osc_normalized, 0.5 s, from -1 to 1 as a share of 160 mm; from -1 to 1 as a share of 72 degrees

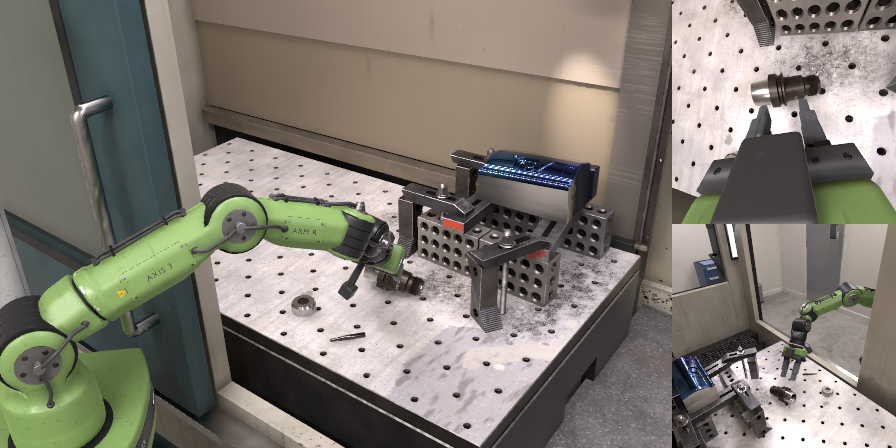R 562 346 85, 24 63 -74, 85 -50 -16, 42. Camera 409 -822 838, 5 87 -48, 99 -9 -6

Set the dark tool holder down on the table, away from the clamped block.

[0.005, 0.043, -0.026, 0.007, 0.016, -0.008, 0.11]
